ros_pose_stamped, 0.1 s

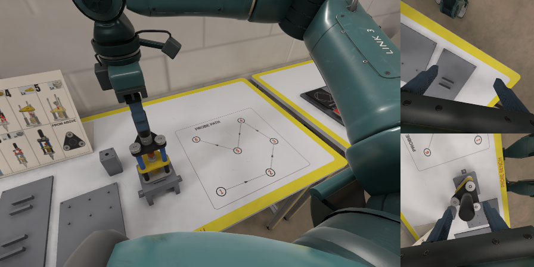R 428 -50 1105, 0 0 -100, -100 7 0, 60. L 278 360 967, 0 -1 -100, -29 96 0, 110. Base. Head -26 46. Camera 102 -35 1356, 63 -30 -72, -43 -90 0
right_pose: {position: {x: 0.4280, y: -0.0500, z: 1.1049}, orientation: {x: -0.684, y: 0.730, z: -0.001, w: 0.001}}
right_gripper: {position: 0.0601}
left_pose: {position: {x: 0.2779, y: 0.3604, z: 0.9673}, orientation: {x: 0.147, y: -0.989, z: 0.003, w: 0.000}}
left_gripper: {position: 0.1100}
base: {forward: 0.0000, left: 0.0000, turn_left: 0.000}
head: {pan: -0.450, tilt: 0.798}

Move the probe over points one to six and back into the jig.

right_pose: {position: {x: 0.4282, y: -0.0494, z: 1.1294}, orientation: {x: -0.684, y: 0.730, z: -0.001, w: 0.001}}
left_pose: {position: {x: 0.2779, y: 0.3605, z: 0.9673}, orientation: {x: 0.147, y: -0.989, z: 0.003, w: 0.000}}
